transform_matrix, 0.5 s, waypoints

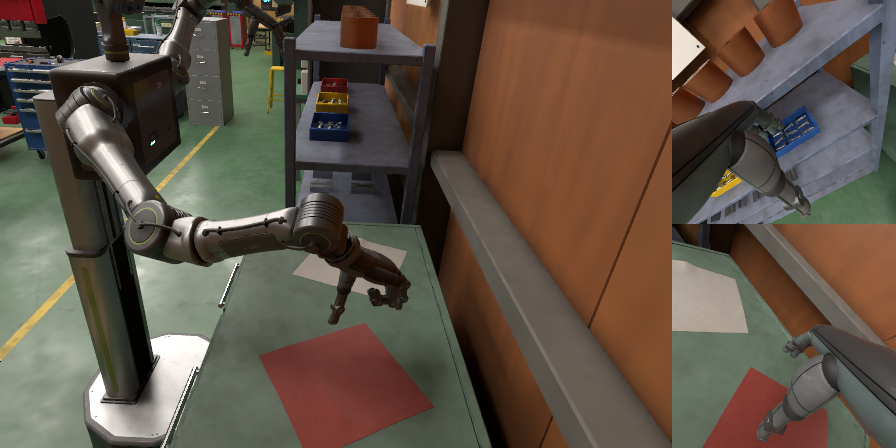R 750 -610 1167, 0 1 -100, 89 46 0, 114, tips 18 -13 147, 28 124 148, 8 125 149, -12 48 79, -25 46 71. L 401 407 1498, 0 0 -100, -100 0 0, 114, tips 18 13 147, 25 -124 148, 5 -125 149, -15 -125 145, -33 -123 122. Camera 681 -1287 1707, 0 88 -47, 100 2 5
right matrix: -0.455 0.890 0.002 0.750 0.890 0.455 0.005 -0.610 0.004 0.005 -1.000 1.167; gripper: 0.114; thumb: 0.018 -0.013 0.147; index: 0.028 0.124 0.148; middle: 0.008 0.125 0.149; ring: -0.012 0.048 0.079; little: -0.025 0.046 0.071
left matrix: -0.002 -1.000 -0.002 0.401 -1.000 0.002 0.001 0.407 -0.001 0.002 -1.000 1.498; gripper: 0.114; thumb: 0.018 0.013 0.147; index: 0.025 -0.124 0.148; middle: 0.005 -0.125 0.149; ring: -0.015 -0.125 0.145; little: -0.033 -0.123 0.122

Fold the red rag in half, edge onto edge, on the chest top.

right matrix: -0.465 0.885 0.000 0.751 0.885 0.465 0.003 -0.606 0.003 0.002 -1.000 1.161; little: -0.025 0.046 0.072
left matrix: -0.002 -1.000 0.000 0.400 -1.000 0.002 0.000 0.406 0.000 0.000 -1.000 1.498
